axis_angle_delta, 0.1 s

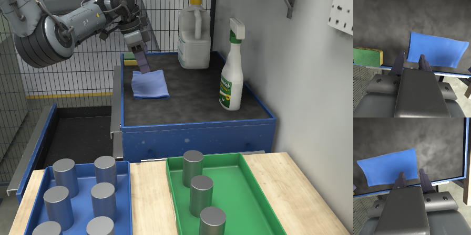R 390 23 1071, 30 -1 -95, -4 -100 0, 40. L 397 231 1071, 30 -1 -96, -4 -100 0, 40. Camera 337 -972 1430, 14 87 -48, 99 -15 2

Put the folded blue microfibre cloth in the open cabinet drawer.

right position: 0.6 0.1 -0.6
left position: 0.6 -0.1 -0.6
